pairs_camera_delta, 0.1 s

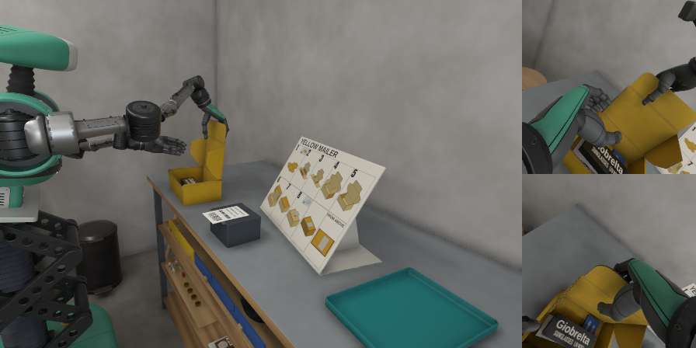R -198 -156 1235, -12 96 23, 83 -3 55, 42, tips 15 17 124, 21 75 125, 5 72 125, -12 73 122, -28 73 110. L -338 -109 1228, 93 34 -11, -22 28 -93, 57, tips 15 -11 125, 21 -83 125, 4 -83 125, -13 -84 122, -27 -83 111. Base. Camera 1224, 4 -96 -29

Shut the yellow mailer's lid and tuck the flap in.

R: position x=-1 y=-10 z=-11 rotation rx=+0.3 ry=+1.6 rz=-0.1 grip=+31 thumb thumb_x=+0 thumb_y=-18 thumb_z=+0 index index_x=+0 index_y=+17 index_z=+0 middle middle_x=-1 middle_y=+20 middle_z=+0 ring ring_x=+0 ring_y=+16 ring_z=+1 little little_x=+0 little_y=+20 little_z=-2 | L: position x=+0 y=+2 z=-8 rotation rx=+0.0 ry=-0.5 rz=-0.1 grip=+1 thumb thumb_x=+0 thumb_y=+1 thumb_z=+0 index index_x=+0 index_y=+0 index_z=+0 middle middle_x=+0 middle_y=+0 middle_z=+0 ring ring_x=+0 ring_y=+0 ring_z=+0 little little_x=-1 little_y=-3 little_z=-2 | base forward=+0 left=+0 turn_left=+0.0
